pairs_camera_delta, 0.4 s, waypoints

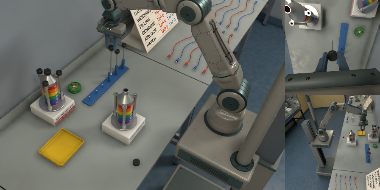R -137 -213 1462, -8 70 71, -92 -32 21, 25. Base. Camera 1249, 8 -70 -71

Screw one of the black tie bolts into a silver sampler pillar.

position x=+9 y=+26 z=-70 rotation rx=+2.0 ry=-19.2 rz=-19.4 grip=-25 | base forward=+0 left=+0 turn_left=+0.0
